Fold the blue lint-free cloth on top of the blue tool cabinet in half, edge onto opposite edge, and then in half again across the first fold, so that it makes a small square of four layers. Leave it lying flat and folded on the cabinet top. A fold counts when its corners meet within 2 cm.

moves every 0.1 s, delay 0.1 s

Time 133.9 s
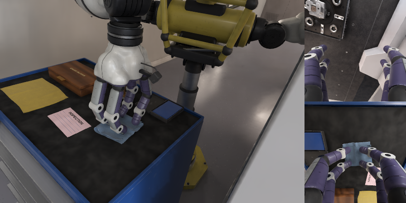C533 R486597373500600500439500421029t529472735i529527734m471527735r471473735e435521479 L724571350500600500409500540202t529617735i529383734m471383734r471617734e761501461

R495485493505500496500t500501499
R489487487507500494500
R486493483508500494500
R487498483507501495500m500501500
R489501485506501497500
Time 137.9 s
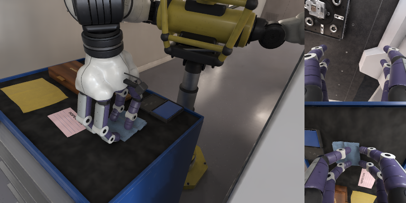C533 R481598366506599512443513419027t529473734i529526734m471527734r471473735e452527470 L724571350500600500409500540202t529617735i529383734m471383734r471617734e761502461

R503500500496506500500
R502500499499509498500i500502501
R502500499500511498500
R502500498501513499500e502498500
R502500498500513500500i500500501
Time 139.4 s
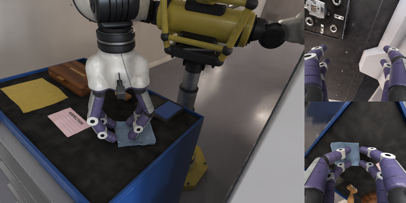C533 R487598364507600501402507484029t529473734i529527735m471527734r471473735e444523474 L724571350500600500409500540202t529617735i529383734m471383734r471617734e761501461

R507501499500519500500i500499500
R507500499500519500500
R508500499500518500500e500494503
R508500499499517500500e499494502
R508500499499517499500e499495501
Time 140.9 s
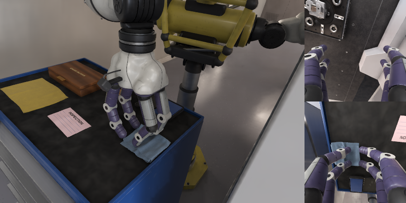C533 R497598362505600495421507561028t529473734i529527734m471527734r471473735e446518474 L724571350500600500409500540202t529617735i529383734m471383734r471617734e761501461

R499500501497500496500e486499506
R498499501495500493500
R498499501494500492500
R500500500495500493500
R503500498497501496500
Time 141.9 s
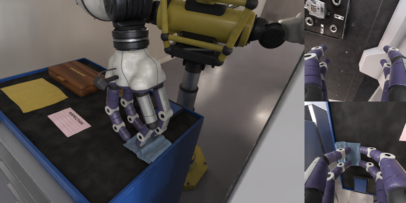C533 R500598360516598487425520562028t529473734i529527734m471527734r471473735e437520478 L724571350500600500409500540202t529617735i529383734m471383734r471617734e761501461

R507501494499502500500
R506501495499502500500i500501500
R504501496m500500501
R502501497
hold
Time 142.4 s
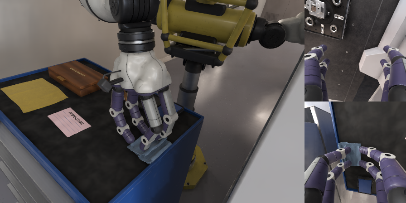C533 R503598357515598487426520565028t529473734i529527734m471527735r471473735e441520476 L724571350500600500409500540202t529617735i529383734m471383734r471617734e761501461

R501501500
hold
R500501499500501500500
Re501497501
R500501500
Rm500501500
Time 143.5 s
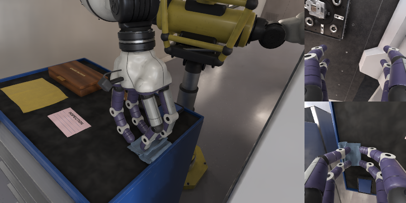C533 R503597358515598487426520564030t529472734i529528734m471528735r471472735e441519476 L724571350500600500409500540202t529617735i529383734m471383734r471617734e761501461

R501491499505498506500
R505493496507498508500t500495500i500505500m500504500r500495500
R508495494508497510500
R509498494507498510500t500495500i500505500m500504500r500495500
R508500495505499507500t500497500m500503500
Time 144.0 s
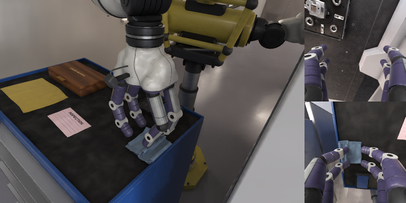C533 R503593358506600496422508562043t529465734i529534734m471535735r471466735e455518471 L724571350500600500409500540202t529617735i529383734m471383734r471617734e760501461

R505500497
R502500498
R501500499499500502500
hold
hold
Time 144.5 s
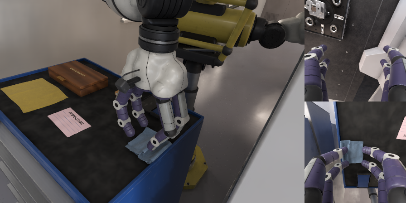C533 R505593357500600500421500561050t529462734i529537734m471538735r471462735e467519467 L724571350500600500409500541202t529617735i529383734m471383734r471617734e761501461

R502503499496500495500t500498500i500502500m500502500r500498500
R504506498493500491500
R502507499491500489500e454500515
R501506500492500489500
R500504501494500491500
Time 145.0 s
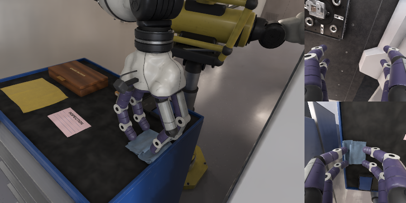C533 R507595355508599492421511561053t529461734i529539735m471539735r471461735e455518471 L724571350500600500409500541202t529617735i529383734m471383734r471617734e761501461

R499503502496500493500
R499502501
R499502501
R497502502
R494502505
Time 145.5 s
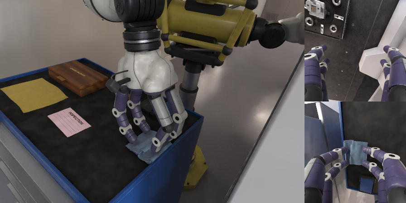C533 R507596356517598486423522560053t529461734i529539734m471539734r471461735e444520475 L724571350500600500409500540202t529617735i529383734m471383734r471617734e761501461

R492502506
R492502506m500502500
R495502504i500502501
R496501503
Rm500503501
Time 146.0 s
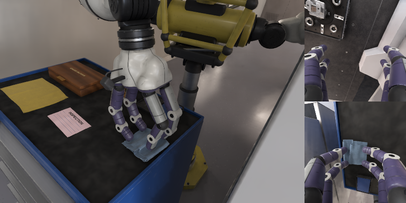C533 R504596358517597486423522560052t529461734i529538734m471538734r471461735e439520477 L724571350500600500409500541202t529617735i529383734m471383734r471617734e761501461

hold
Ri500502501
hold
R500503500501500501500t500499500i500504501m500503501r500499500
R502504498504500504500
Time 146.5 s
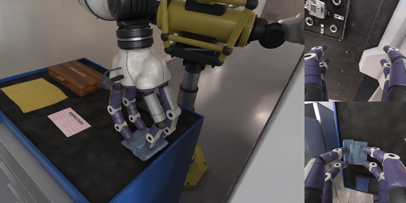C533 R503596359518597486423522560053t529461734i529539735m471539734r471461735e439520477 L724571350500600500409500540202t529617735i529383734m471383734r471617734e761501461

R504506497507500508500i500505501m500504501
R505507496509500511500
R504507497508500512500i500505501m500503500
R502506498505500508500
R501505500502500504500t500497500i500507501m500505500r500497500
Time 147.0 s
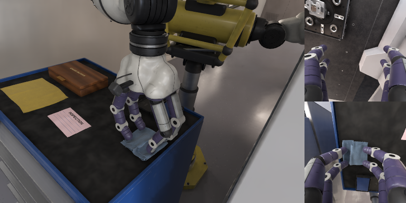C533 R504598358505600497421505561055t529460734i529540735m471541735r471460735e457520470 L724571350500600500409500540202t529617735i529383734m471383734r471617734e760501461

R499504501i500507500
R498503502t500494500i500510500m500507500r500494500
R497503502i500508500r500494500
Rt500493500i500508500m500508500r500492500
R497503501t500497500i500506500r500493500
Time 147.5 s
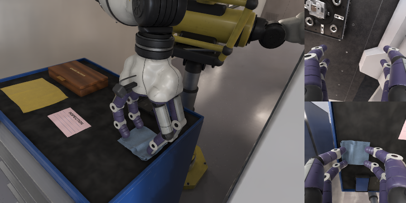C533 R504598359501600499421501561069t529454734i529549734m471547734r471456734e460519469 L724571350500600500409500540202t529617735i529383734m471383734r471617734e761501461

R497503502t500496500i500507500m500508500r500490500
R497503502m500507500e497497501
R498503502t500497500i500507501m500509501r500490500
R498502502i500506501
Rr500492501
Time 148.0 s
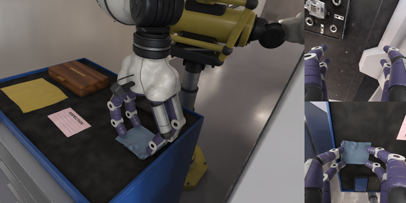C533 R502598359501600499421501561079t529449734i529553734m471552734r471449734e458518470 L724571350500600500409500540202t529617735i529383734m471383734r471617734e761501461

Ri500504501
Rt500502500i500498500m500499500r500501501
R500499500t500506499i500491499m500491499r500508499
R499495500500499500500t500511498i500484497m500483497r500516498
R498490501500495500500t500519496i500473494m500472494r500527494
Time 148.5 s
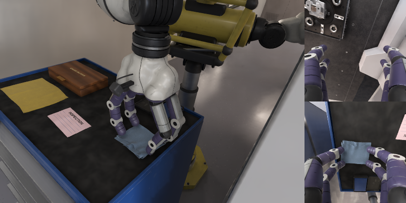C533 R502598360501600499421501561077t529450734i529553734m471553734r471448734e458518470 L724571350500600500409500540202t529617735i529383734m471383734r471617734e761501461

R498486502500490501500t500522494i500469492m500469492r500531492
R497485503501486501500t500494502i500507503m500508503r500493503
R496487504501483501500t500489504i500515505m500516505r500485505
R495493504501481501500i500519506m500519506r500481506
R495498504500482500500t500500502i500503502m500504502r500496502e495497502
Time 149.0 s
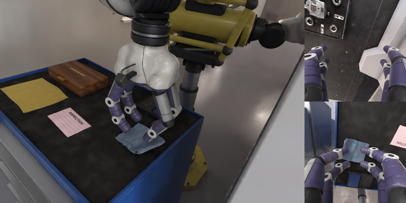C533 R500591361500600500410500544054t529459733i529538733m471538733r471462733e457516471 L724571350500600500409500540202t529617735i529383734m471383734r471617734e761501461

R495500504500482500500m500499501
R494499504500483500500t500505500i500495500m500496500r500504500
R495499504501482500500t500506498i500491498m500491498r500509498
R494499504501482500500t500505500i500495500m500495500r500505500
R495500504501482500500t500504499i500495499m500495499r500505499
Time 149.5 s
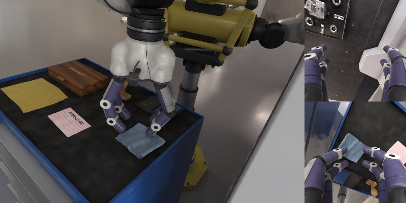C533 R497590363500600500401500510052t529461734i529539734m471539734r471461734e453516472 L724571350500600500409500540202t529617735i529383734m471383734r471617734e761501461

R495499505500482500500t500510498i500486497m500487497r500513497
R495499504500482500500t500502500i500498500m500498500r500502500e493498504
R495499504500483500500t500507498i500490497m500490497r500510497
R495500504501482500500t500500501i500503502m500502502r500499502
R495501504501482500500t500504499i500494499m500494499r500506499
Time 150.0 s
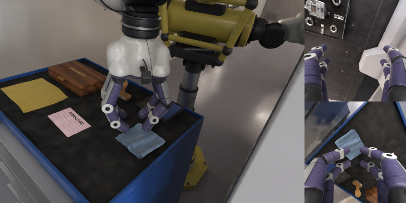C533 R495590365500600499403500476035t529469733i529529733m471530733r471470733e449516474 L724571350500600500409500540202t529617735i529383734m471383734r471617734e761501461

R494500504500482500500t500500502i500502503m500501503r500499503
R495499504500483500500t500505499i500491498m500492498r500508498
R496499504500483500500t500499502i500503502m500502502r500498502e495499502
R496500504501482500500t500499501e495499504
R495500504501482500500r500495502e495500503
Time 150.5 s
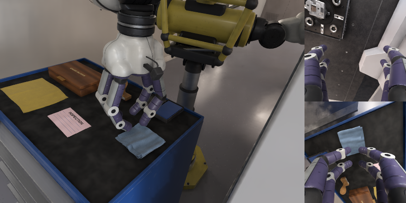C533 R492590367500600499417500444024t529474733i529523733m471524733r471476733e445517475 L724571350500600500409500540202t529617735i529383734m471383734r471617734e761501461

R494500504500483500500
R495500504500485500500
R497500503501488500500
R499500501501493500500
hold
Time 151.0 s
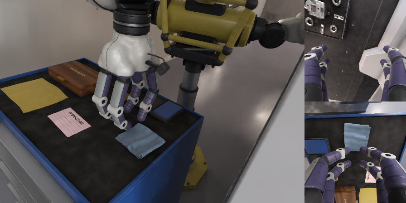C533 R490590369500600500437500422032t529471735i529529735m471528735r471471735e442517477 L724571350500600500409500541202t529617735i529383734m471383734r471617734e761501461

hold
hold
R498503501
R496507503
R494511504
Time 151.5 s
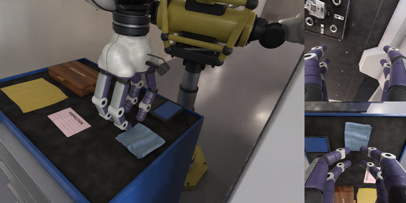C533 R489591370500600500439500421032t529471735i529529735m471528735r471471735e442518477 L724571350500600500409500540202t529617735i529383734m471383734r471617734e761501461

R495514503
R498514501
R500511500
R500508500
R500506500
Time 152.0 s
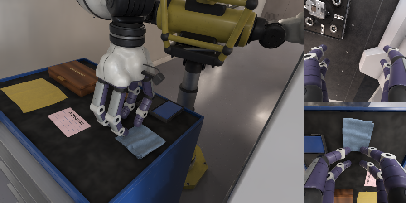C533 R487597371500600500439500421032t529471735i529529735m471528735r471471735e438521477 L724571350500600500409500540202t529617735i529383734m471383734r471617734e761501461

R500505500
R500505500
R500505500
R500505500
Rt500505500i500495500m500495500r500505500
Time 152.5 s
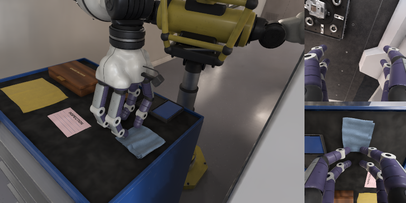C533 R487598371500600500439500421032t529471734i529528735m471528735r471471735e437522477 L724571350500600500409500540202t529617735i529383734m471383734r471617734e761501461

hold
Ri500495500m500495500r500505500
Rt500504499i500493498m500492498r500508498
R500505500t500512495i500481493m500480492r500519492
Rt500518493i500474489m500473488r500527488
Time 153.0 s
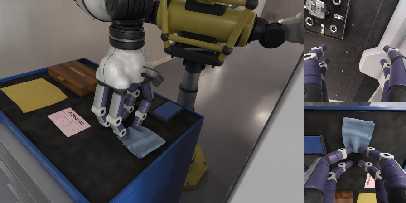C533 R488599371500600500439500421018t529478733i529521733m471521734r471479734e437522477 L724571350500600500409500540202t529617735i529383734m471383734r471617734e761501461

Rt500520492i500472487m500472487r500528487
R499503500t500517493i500476489m500478489r500523489
Rt500517493m500477490
R500504500t500517493i500475489r500523490
Rm500477489r500523489
R499505500t500518493i500475488m500477489r500524489
Rt500518492i500474488m500476488r500525488
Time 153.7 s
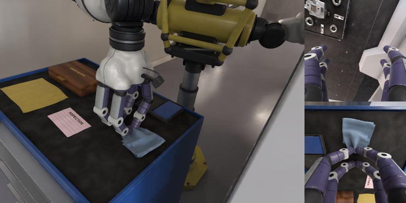C533 R488599371500600500439500421000t529486731i529512730m471509730r471490730e437523477 L724571350500600500409500540202t529617735i529383734m471383734r471617734e761501461

hold
Rt500519492m500475488
hold
Ri500473487
Rr500526488
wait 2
Rt500519491i500472487m500474487r500526487
R500500500500500500500
R500498500500500501500
R500495500t500520491
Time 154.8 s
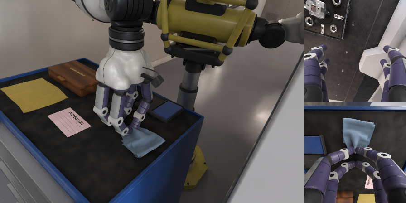C533 R488599371501600500439501421000t529486732i529512731m471510731r471490731e437523477 L724571350500600500409500540202t529617735i529383734m471383734r471617734e761501461

R501487499
R502479498i500472486
R504474497m500473487
R507471494
R510470492e522483494
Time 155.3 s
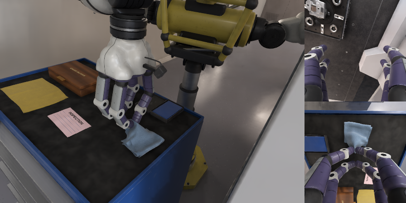C533 R488591370500600500439500421000t529486732i529512731m471510731r471490731e440520477 L724571350500600500409500540202t529617735i529383734m471383734r471617734e761501461

R511471491m500473486r500527486
R511470491
R510471491499501500500
R510471492
R510471492498500499500
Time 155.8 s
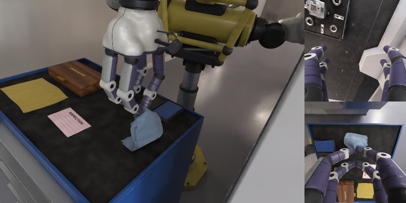C533 R494575366501600500439501421000t529486732i529512731m471509731r471490731e452513474 L724571350500600500409500540202t529617735i529383734m471383734r471617734e761501461

R510469492497500499500
R508471493497500498500e513486501
R505477495497500498500
R504484497
R501493498
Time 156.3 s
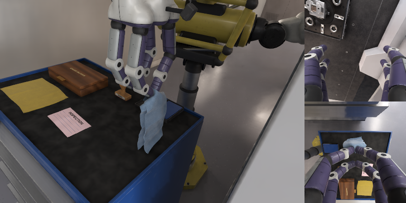C533 R499559362505600497439500421000t529486732i529512731m471509731r471490731e460506473 L724571350500600500409500540202t529617735i529383734m471383734r471617734e761501461

R501498499
hold
hold
hold
hold
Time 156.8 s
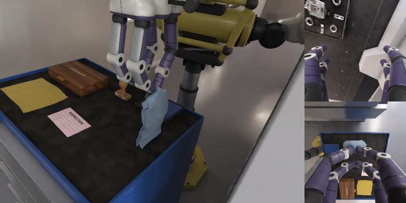C533 R499558362505600496439500421000t529486732i529512731m471509731r471490731e461506473 L724571350500600500409500540202t529617735i529383734m471383734r471617734e761501461

hold
hold
hold
hold
hold
